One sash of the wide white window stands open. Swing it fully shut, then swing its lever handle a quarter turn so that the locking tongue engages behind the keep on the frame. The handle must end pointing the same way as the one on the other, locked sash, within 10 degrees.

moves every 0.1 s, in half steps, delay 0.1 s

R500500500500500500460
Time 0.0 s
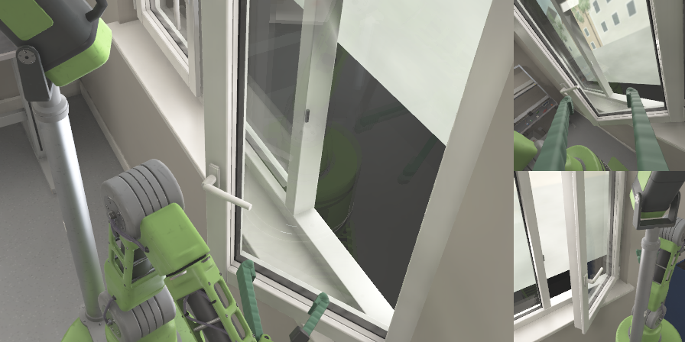C546 R524785446513528595592533478140e462712432

R499500504499498496460
R499500510500494488460
R498498516501490480500
R497498521502488471460
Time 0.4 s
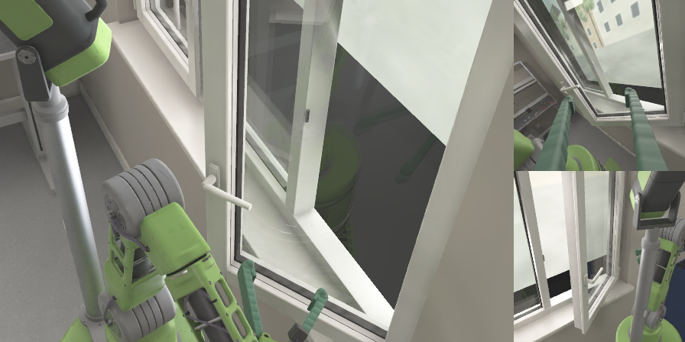C546 R523785447512527595594527481129e462712432

R493500525502486467460
R493498527502484467460
R493498527502484466460
R495500525502484466460
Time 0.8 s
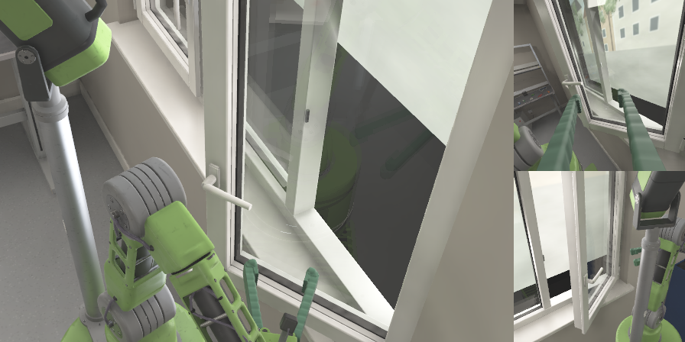C546 R522785453507524597600503492093e463712433

R493500523502486467462
R493500523502486467500
R491500523502486466500
R491500525502484466500
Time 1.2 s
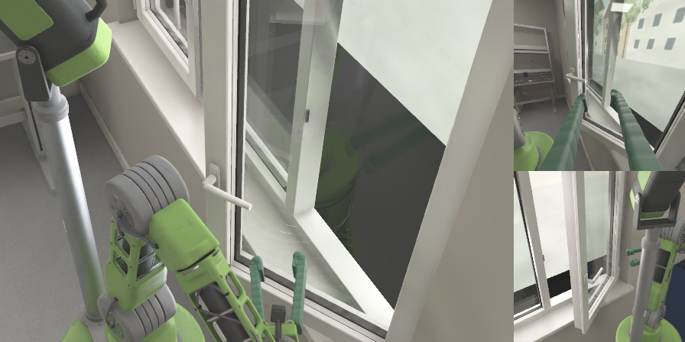C546 R521785458502521598597477503057e463712434

R491498525504484467500
R491498525504484467500
R491500525502486467500
R489500526502486467500
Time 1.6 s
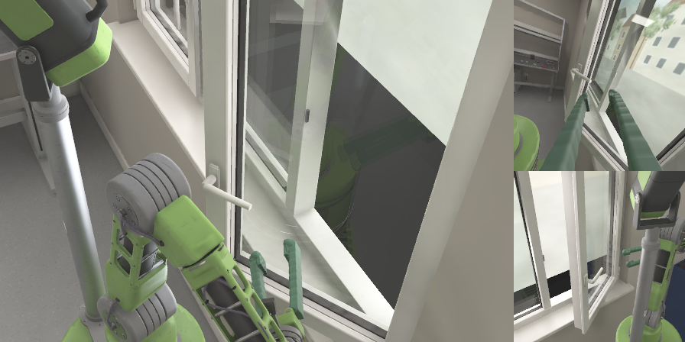C546 R519784464495520598587453514051e464712435

R487500526504484465500
R487498526504484465500
R487498528504484467500
R484498528504484467500
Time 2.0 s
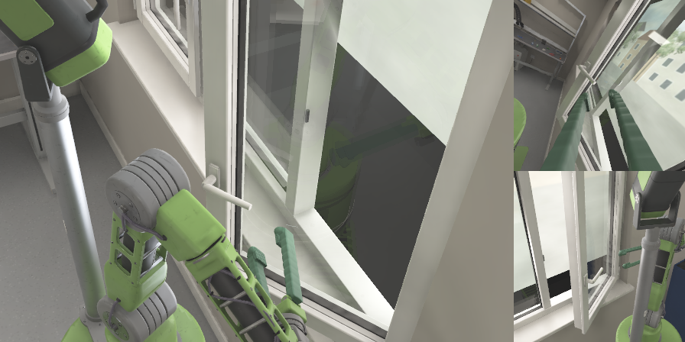C546 R516784470489520597570432522051e463712437

R482498529504484467500
R481498527506484469500
R478498529506482469500
R476498533506482469500
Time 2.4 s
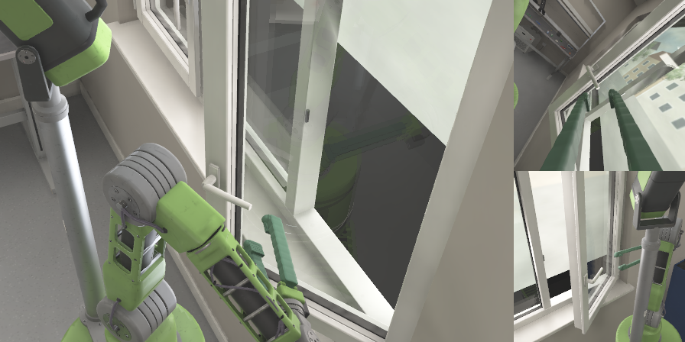C546 R512784476481520596547416527051e462711440

R470498536506482469500
R468498534506482471500
R471500528505484477500
R481502521504488485500
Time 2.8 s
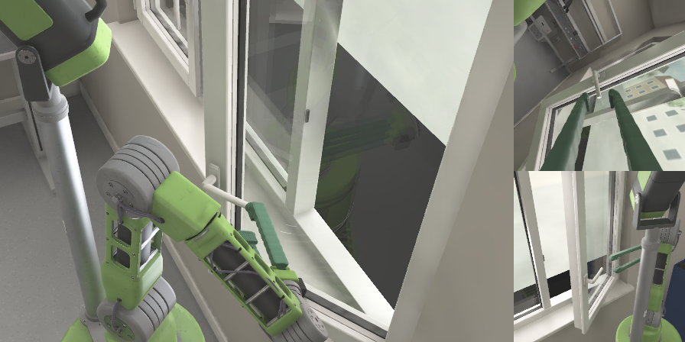C546 R506784484472521594523407528051e459710443

R489500511503494494500
R497500504
hold
R500500500
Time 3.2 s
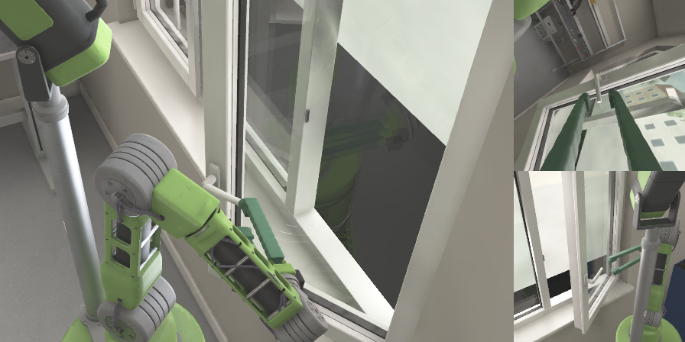C546 R504784486470521593517405527051e458710444

hold
R494504515
R487510540
R479514559
R478516563500500498474
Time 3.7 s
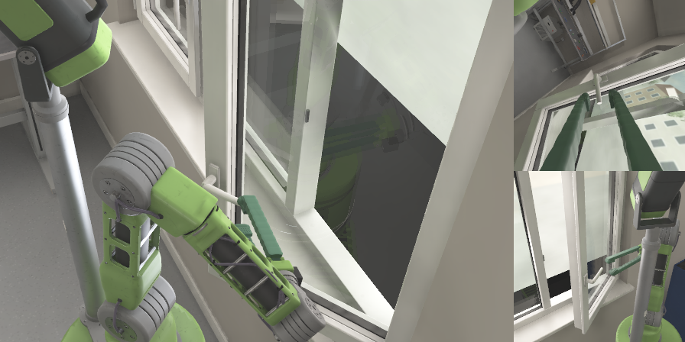C546 R502785490469521593518405527051e456710445

R482514551
R488508534
R494504519
R497502508
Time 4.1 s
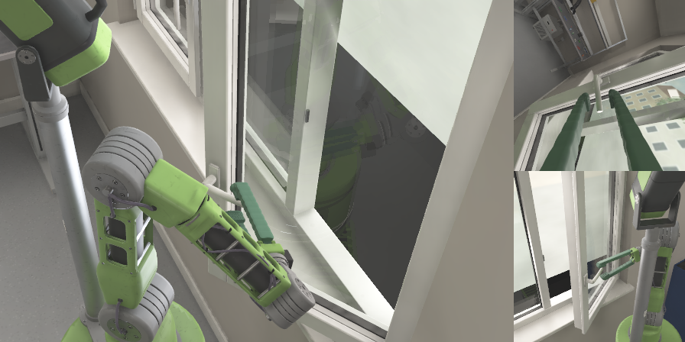C546 R499788502469521593517405527050e452710448

hold
R500500500500500500464
hold
hold
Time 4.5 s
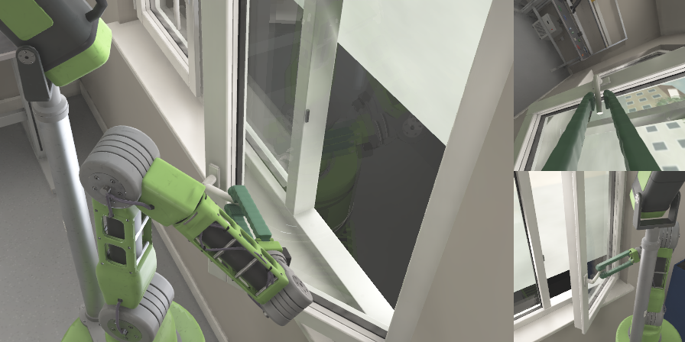C546 R498788503469521593517405527020e451710448

hold
hold
hold
hold
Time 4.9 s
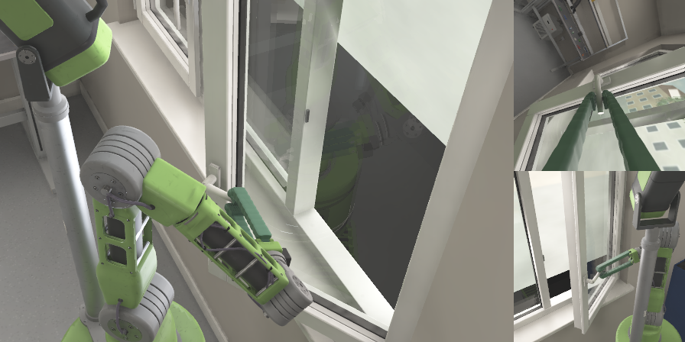C546 R498789503469521593517405527016e451710448

hold
R510494513500504500500
R521494534500510500500
R538496562500518500500
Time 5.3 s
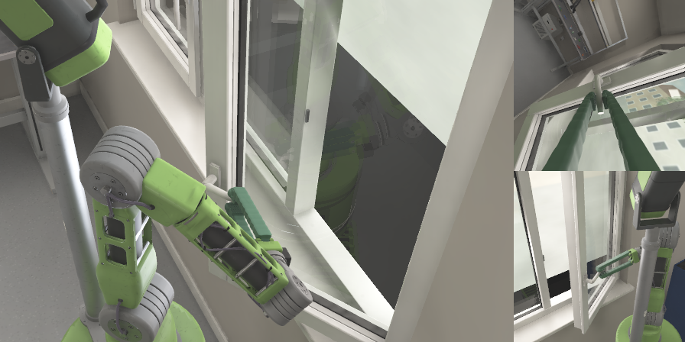C546 R499789504470522593517405527016e451710448

R551496580500524500500
R561494585500526500500
R567494580502526500500
R572492575502528498500
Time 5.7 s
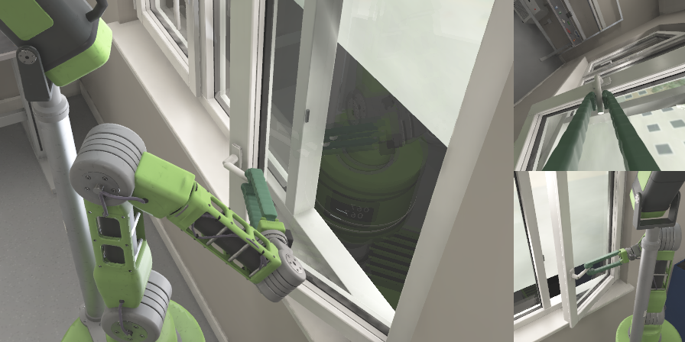C546 R509789521486522597522406525016e445710449

R576492571500528498500
R577494565500526498500
R576494557502524500500
R566494542500522500500
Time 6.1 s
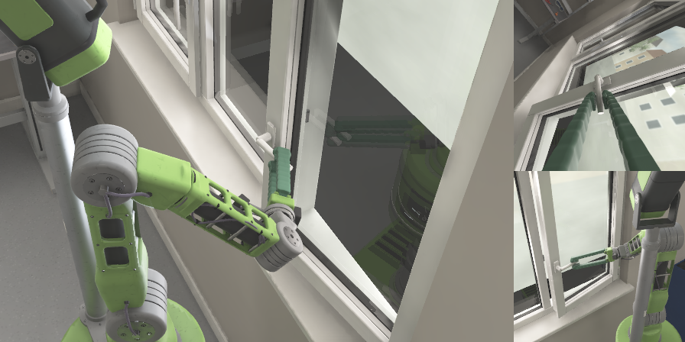C546 R525789538506522597526406520016e445710448

R554494529498520500500
R541496517494520501500
R529496508492522503500
R518496500487526506500
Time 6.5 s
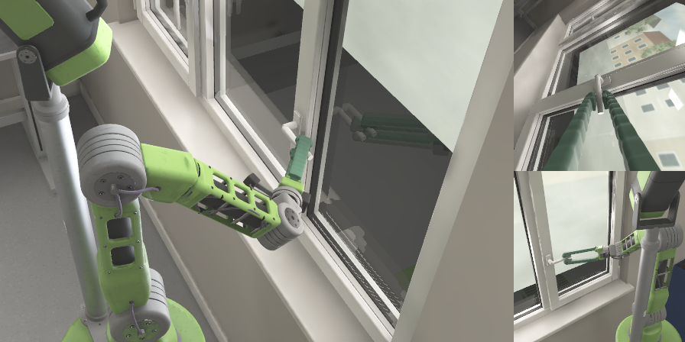C546 R537789548521524595530406517016e446710448

R520498499481530509500
R520498499479532509500
R520500497480532505500
R520500495482532500500
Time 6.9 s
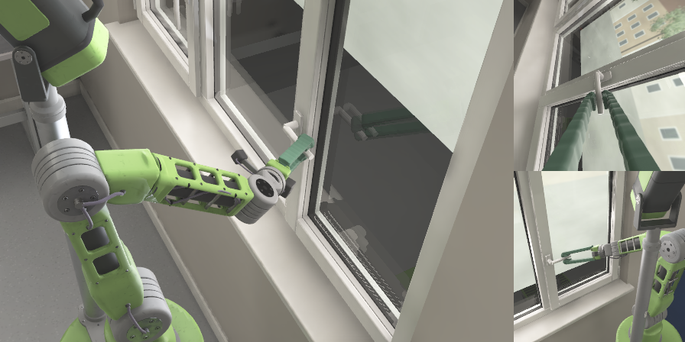C546 R537789548539538584539411522016e431712440

R520500495484532498500
R520498495487528494500
R520498495491524491500
R519500493490528487500
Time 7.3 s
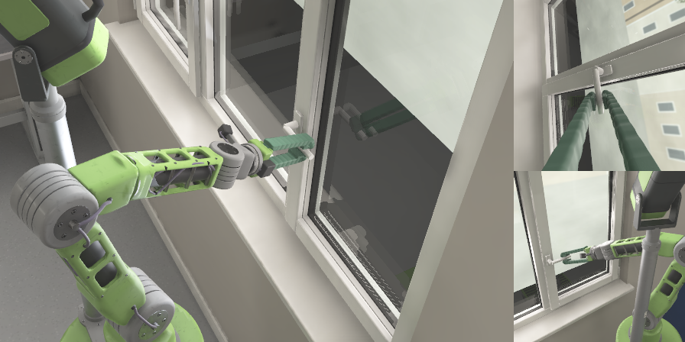C546 R538789548558547567543413524016e429714428

R521498493492532483500
R521498491497530478500
R523498491499528478500
R523496491501530476500
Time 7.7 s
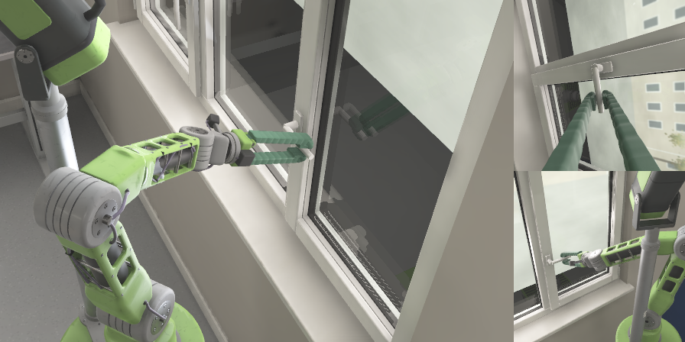C546 R538789547577541548536409520016e439712428

R523496493503530475500
R523494493505524477500
R521494493506516483500
R521494491505508489500
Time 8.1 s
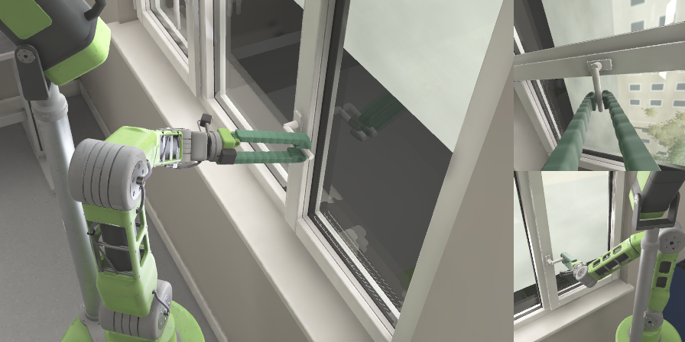C546 R538789547591526531523404513016e448710445

hold
R519494491502502498500
hold
hold
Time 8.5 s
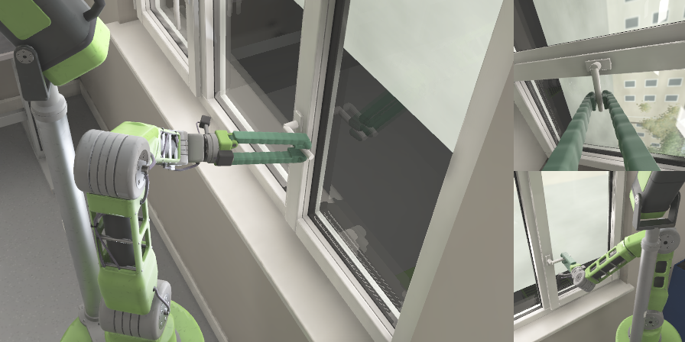C546 R538789547593523529520403511016e448710449

R519504493510506501500
R518514496521508503500
R516530498529510508500
R512546502536512515500
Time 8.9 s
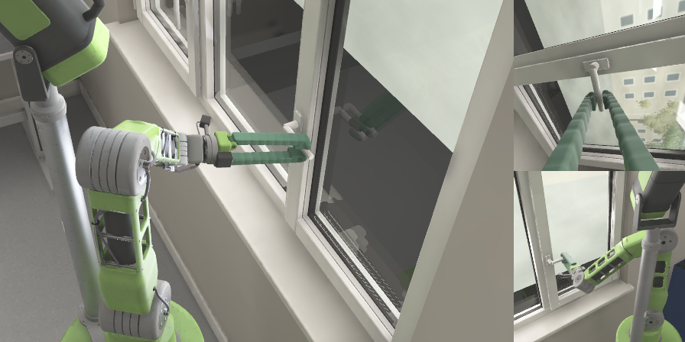C546 R538789547594520528520402503016e449710451

R509554507537514519500
R506554511537512521500
R504552514535510522500
R500548518535508522500
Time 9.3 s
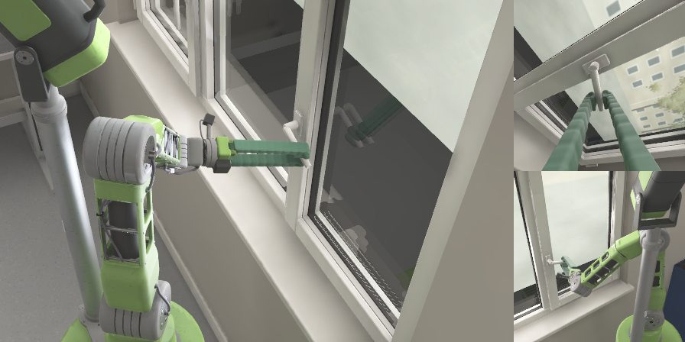C546 R538796549594523525529408474016e450710459

R499544520533508522500
R495542523533506522500
R491538525535504522500
R489536528535504524500
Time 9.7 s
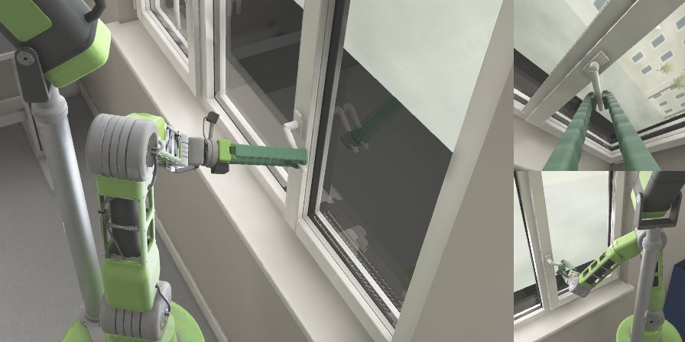C546 R537801551592529526538422451016e450711462

R486532532533504524500
R484530534533502524500
R481526539535500524500
R479522541535500524500
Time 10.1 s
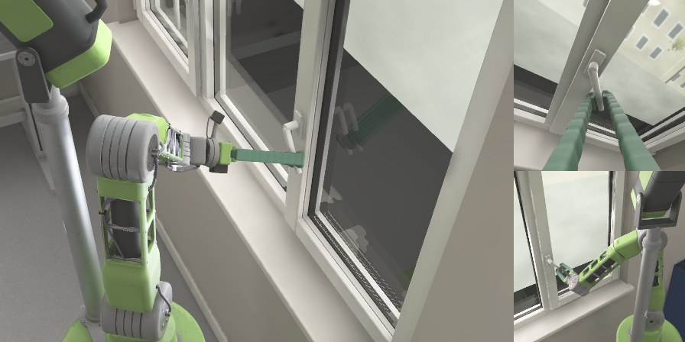C546 R535805555589535531546443432016e450711461

R477518543535500522500
R476514546535500522500
R474510548537498521500
R474506548537496521500
